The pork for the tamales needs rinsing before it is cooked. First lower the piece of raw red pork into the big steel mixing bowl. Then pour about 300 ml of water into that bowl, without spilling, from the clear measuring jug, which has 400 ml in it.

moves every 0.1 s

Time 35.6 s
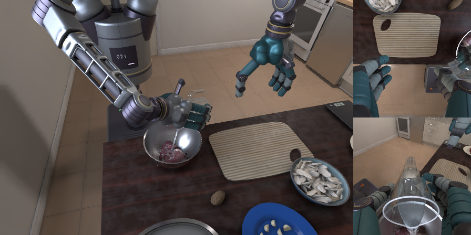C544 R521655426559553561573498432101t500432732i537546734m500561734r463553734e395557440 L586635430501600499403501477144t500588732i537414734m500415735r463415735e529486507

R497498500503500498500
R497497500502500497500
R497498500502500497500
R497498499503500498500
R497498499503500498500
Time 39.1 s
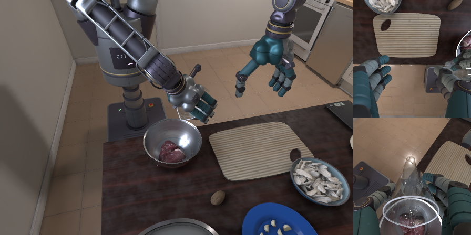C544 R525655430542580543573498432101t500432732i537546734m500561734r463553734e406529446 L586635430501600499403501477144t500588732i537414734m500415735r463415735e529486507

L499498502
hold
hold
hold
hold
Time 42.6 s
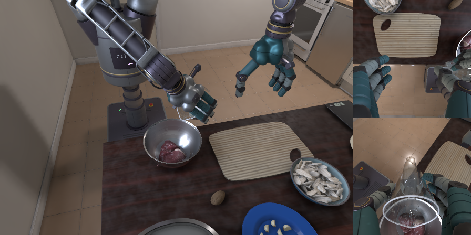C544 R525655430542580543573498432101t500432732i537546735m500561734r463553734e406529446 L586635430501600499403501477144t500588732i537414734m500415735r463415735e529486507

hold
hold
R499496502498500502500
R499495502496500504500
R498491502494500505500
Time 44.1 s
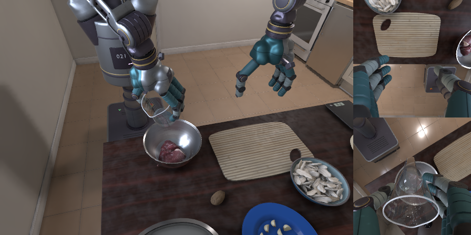C544 R483642412517597514595487473101t500432732i537546735m500561734r463553734e393497455 L586635430501600499403501477144t500588732i537414734m500415735r463415735e529486507

R452505479490485504500
R453511480490485504500
R454515481490486504500
R454518481490487504500
R455518482490487504500
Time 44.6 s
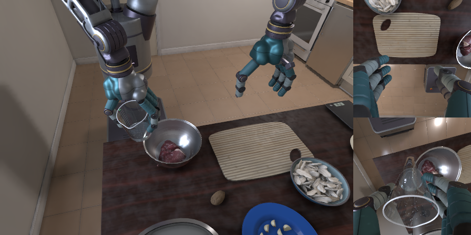C544 R458651400510600499600490502101t500432732i537546735m500561734r463553734e383492455 L586635430501600499403501477144t500588732i537414734m500415735r463415735e529486507

R454518481490486503500
R454518480490486503500
R457524482490488503500
R463532485491490502500
R474541490494493502500
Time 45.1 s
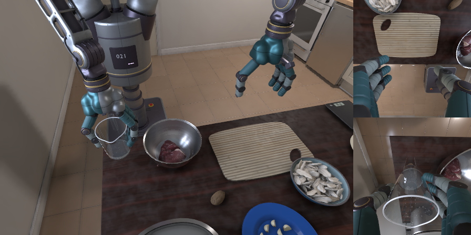C544 R437664390508599485597496525101t500432732i537546735m500561734r463553734e377493454 L586635430501600499403501477144t500588732i537414734m500415735r463415735e529486507

R484544495496495502500
R494541498
R499534501
R500526501
R499519500
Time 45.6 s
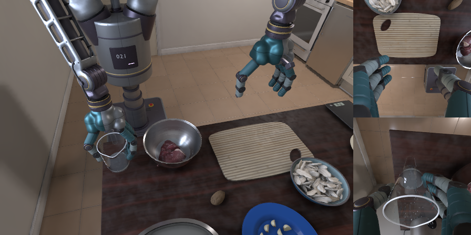C544 R433687388507598483596498529101t500432732i537546735m500561734r463553734e384506448 L586635430501600499403501477144t500588732i537414734m500415735r463415735e529486507

R498514501
R499510501
R500504501
R499499501
hold
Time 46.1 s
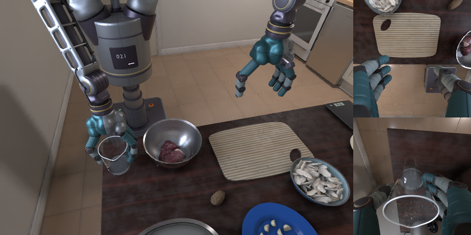C544 R433691388507598482596499529101t500432732i537546735m500561734r463553734e387510447 L586635430501600499403501477144t500588732i537414734m500415735r463415735e529486507

hold
hold
hold
hold
R500498501t500516499i500493498m500492499r500488497
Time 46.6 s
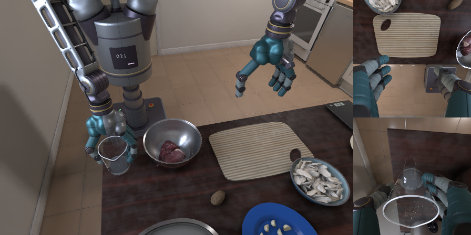C544 R433691388507598482596499529101t500431732i537546735m500561734r463553734e387510447 L586635430501600499403501477144t500588732i537414734m500415735r463415735e529486507

Rt500505500i500498500m500498500r500497500
R499498501t500499500i500501500m500501500r500501500
Rt500499500i500502500m500502500r500501500
Rt500498500i500502500m500502500r500502500
Rt500498500i500502500m500502500r500502500
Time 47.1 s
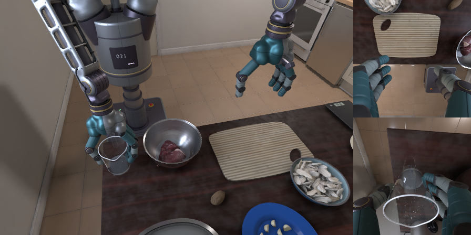C544 R433691388507598482596499529106t500429732i537548735m500564734r463556735e387510447 L586635430501600499403501477144t500588732i537414734m500415735r463415735e529486507

Rt500494500i500508500m500506500r500508500
Rt500489500i500519500m500511500r500520500
Rt500485500i500528500m500515500r500522500
Rt500483500i500528499m500517500r500520500
Rt500482500i500523499m500517500r500517500
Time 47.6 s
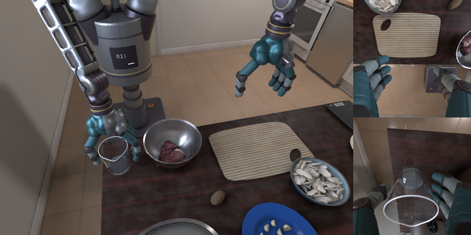C544 R433691388507598482596498529143t500411732i537579735m500582735r463581735e387510447 L586635430501600499403501477144t500588732i537414734m500415735r463415735e529486507

Rt500488500i500515500m500512500r500513500
Rt500494500i500508500m500506500
Rt500500499
Rt500502500
Rt500502500
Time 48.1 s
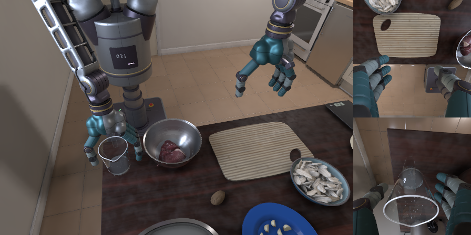C544 R433691388507598482596499529157t500405732i537590735m500591735r463591735e387510447 L586635430501600499403501477144t500588732i537414734m500415735r463415735e529486507

hold
Rt500501500
R499496500
R499488500
R499479500
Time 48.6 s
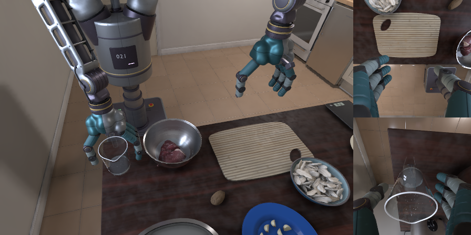C544 R433688388507598482596499529156t500406732i537590735m500591735r463591735e387508448 L586635430501600499403501477144t500588732i537414734m500415735r463415735e529486507

R499468501
R499460501500500500500
R500451500
R500446500
R499444499
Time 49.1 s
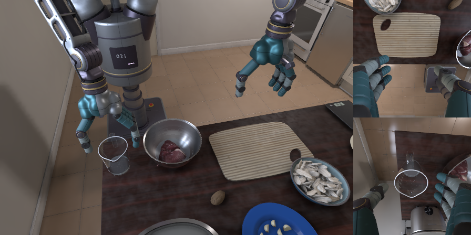C544 R433664388507598481596499529156t500406732i537591735m500591735r463591735e379493454 L586635430501600499403501477144t500588732i537414734m500415735r463415735e529486507

R498445500
R498451500
R498458500
R498470501
R498480502e489499502
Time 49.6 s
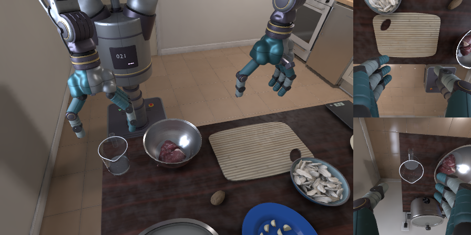C544 R433643388507598481596499529156t500406732i537591735m500591735r463591735e370480462 L586635430501600499403501477144t500588732i537414734m500415735r463415735e529487507

R498490502
hold
hold
hold
hold
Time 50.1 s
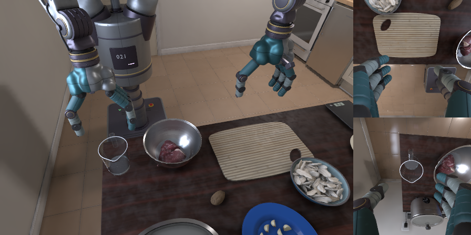C544 R433641388507598482596499529156t500406732i537591735m500591735r463591735e368480463 L586635430501600499403501477144t500588732i537414734m500415735r463415735e529487507

hold
hold
hold
hold
hold
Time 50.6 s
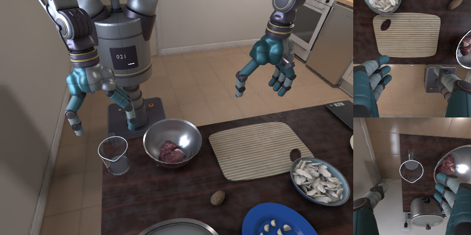C544 R433641388507598482596499529156t500406732i537591735m500591735r463591735e368480463 L586635430501600499403501477144t500588732i537414734m500415735r463415735e529487507

hold
hold
hold
hold
hold
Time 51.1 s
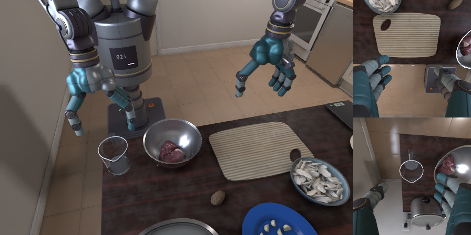C544 R433641388507598482596499529156t500406732i537591735m500591735r463591735e368480463 L586635430501600499403501477144t500588732i537414734m500415735r463415735e529487507

hold
hold
hold
hold
hold
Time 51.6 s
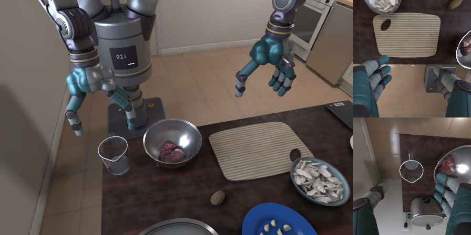C544 R433641388507598482596499529156t500406732i537591735m500591735r463591735e368480463 L586635430501600499403501477144t500588732i537414734m500415735r463415735e529487507

hold
hold
hold
hold
hold
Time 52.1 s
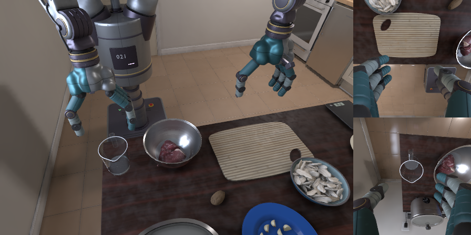C544 R433641388507598482596499529156t500406732i537591735m500591735r463591735e368480463 L586635430501600499403501477144t500588732i537414734m500415735r463415735e529487507

hold
hold
hold
hold
hold
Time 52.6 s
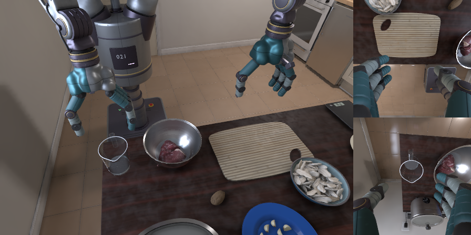C544 R433641388507598482596499529156t500406732i537591735m500591735r463591735e368480463 L586635430501600499403501477144t500588732i537414734m500415735r463415735e529487507

hold
hold
hold
hold
hold
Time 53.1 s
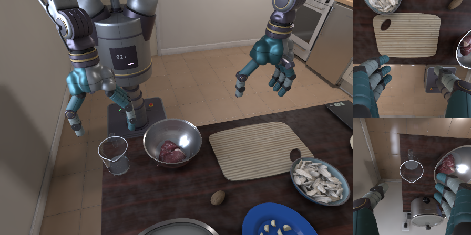C544 R433641388507598482596499529156t500406732i537591735m500591735r463591735e368480463 L586635430501600499403501477144t500588732i537414734m500415735r463415735e529487507

hold
hold
hold
hold
hold
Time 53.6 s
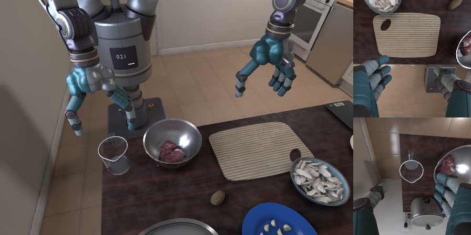C544 R433641388507598482596499529156t500406732i537591735m500591735r463591735e368480463 L586635430501600499403501477144t500588732i537414734m500415735r463415735e529487507

hold
hold
hold
hold
hold
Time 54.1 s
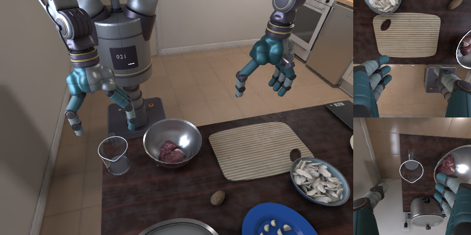C544 R433641388507598482596499529156t500406732i537591735m500591735r463591735e368480463 L586635430501600499403501477144t500588732i537414734m500415735r463415735e529487507

hold
hold
hold
hold
hold
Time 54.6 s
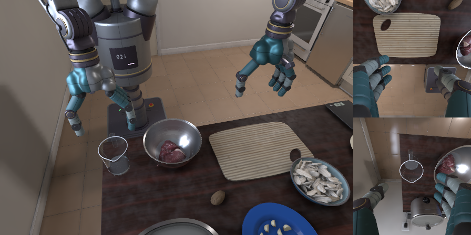C544 R433641388507598482596499529156t500406732i537591735m500591735r463591735e368480463 L586635430501600499403501477144t500588732i537414734m500415735r463415735e529487507

hold
hold
hold
hold
hold
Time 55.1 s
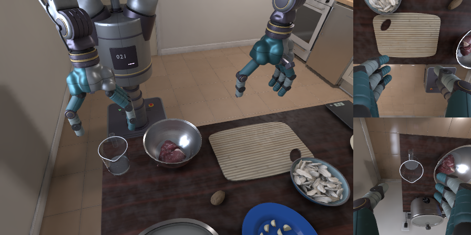C544 R433641388507598482596499529156t500406732i537591735m500591735r463591735e368480463 L586635430501600499403501477144t500588732i537414734m500415735r463415735e529487507

hold
hold
hold
hold
hold
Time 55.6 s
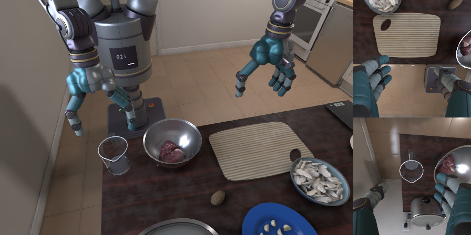C544 R433641388507598482596499529156t500406732i537591735m500591735r463591735e368480463 L586635430501600499403501477144t500588732i537414734m500415735r463415735e529487507

hold
hold
hold
hold
hold
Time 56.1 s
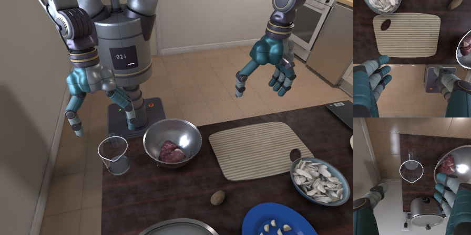C544 R433641388507598482596499529156t500406732i537591735m500591735r463591735e368480463 L586635430501600499403501477144t500588732i537414734m500415735r463415735e529487507

hold
hold
hold
hold
hold
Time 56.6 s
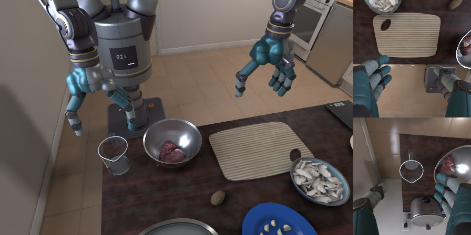C544 R433641388507598482596499529156t500406732i537591735m500591735r463591735e368480463 L586635430501600499403501477144t500588732i537414734m500415735r463415735e529487507

hold
hold
hold
hold
hold
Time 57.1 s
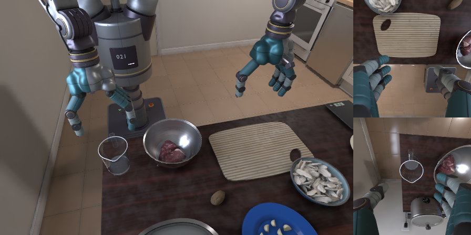C544 R433641388507598482596499529156t500406732i537591735m500591735r463591735e368480463 L586635430501600499403501477144t500588732i537414734m500415735r463415735e529487507

hold
hold
hold
hold
hold
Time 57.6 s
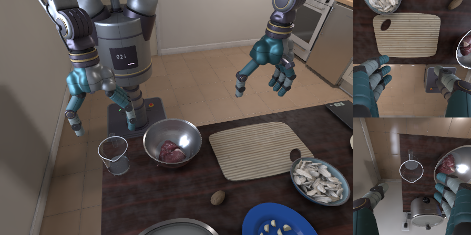C544 R433641388507598482596499529156t500406732i537591735m500591735r463591735e368480463 L586635430501600499403501477144t500588732i537414734m500415735r463415735e529487507

hold
hold
hold
hold
hold
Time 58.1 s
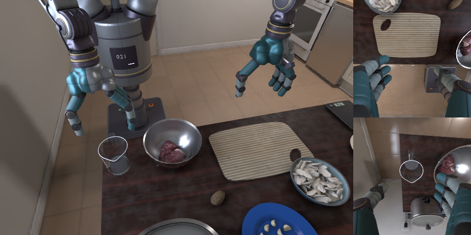C544 R433641388507598482596499529156t500406732i537591735m500591735r463591735e368480463 L586635430501600499403501477144t500588732i537414734m500415735r463415735e529487507

hold
hold
hold
hold
hold
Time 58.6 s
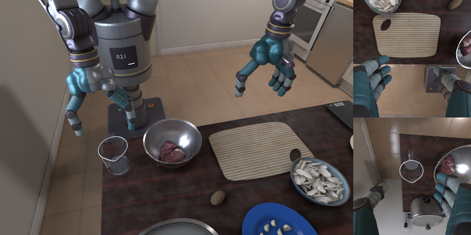C544 R433641388507598482596499529156t500406732i537591735m500591735r463591735e368480463 L586635430501600499403501477144t500588732i537414734m500415735r463415735e529487507

hold
hold
hold
hold
hold
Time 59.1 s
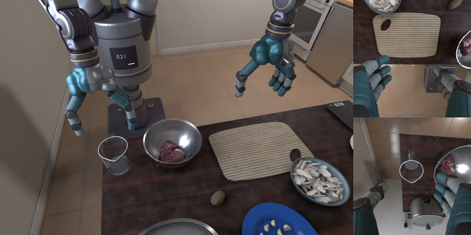C544 R433641388507598482596499529156t500406732i537591735m500591735r463591735e368480463 L586635430501600499403501477144t500588732i537414734m500415735r463415735e529487507

hold
hold
hold
hold
hold
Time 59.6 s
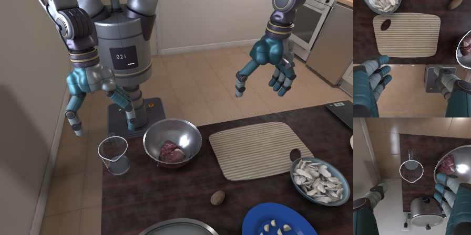C544 R433641388507598482596499529156t500406732i537591735m500591735r463591735e368480463 L586635430501600499403501477144t500588732i537414734m500415735r463415735e529487507

hold
hold
hold
hold
hold
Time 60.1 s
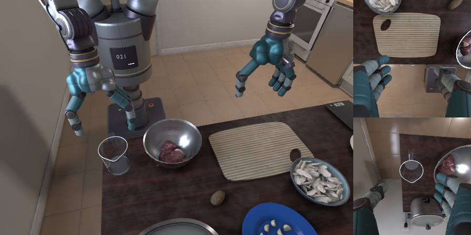C544 R433641388507598482596499529156t500406732i537591735m500591735r463591735e368480463 L586635430501600499403501477144t500588732i537414734m500415735r463415735e529487507

hold
hold
hold
hold
hold
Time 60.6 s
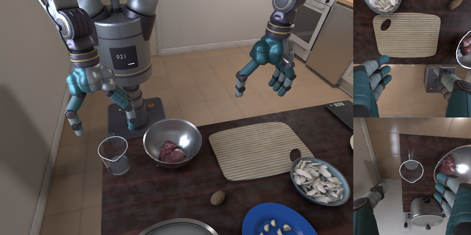C544 R433641388507598482596499529156t500406732i537591735m500591735r463591735e368480463 L586635430501600499403501477144t500588732i537414734m500415735r463415735e529487507

hold
hold
hold
hold
hold
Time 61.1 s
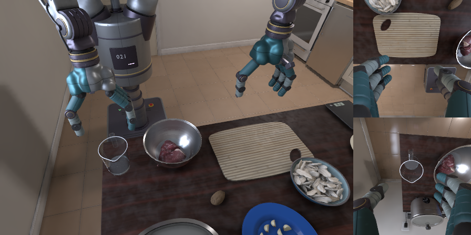C544 R433641388507598482596499529156t500406732i537591735m500591735r463591735e368480463 L586635430501600499403501477144t500588732i537414734m500415735r463415735e529487507

hold
hold
hold
hold
hold
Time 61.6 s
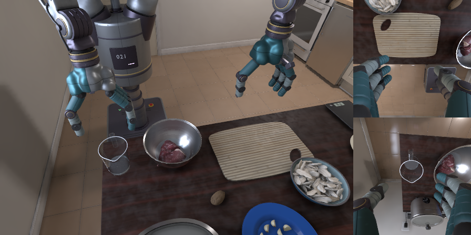C544 R433641388507598482596499529156t500406732i537591735m500591735r463591735e368480463 L586635430501600499403501477144t500588732i537414734m500415735r463415735e529487507

hold
hold
hold
hold
hold
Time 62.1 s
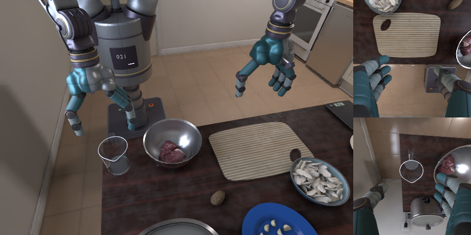C544 R433641388507598482596499529156t500406732i537591735m500591735r463591735e368480463 L586635430501600499403501477144t500588732i537414734m500415735r463415735e529487507

done
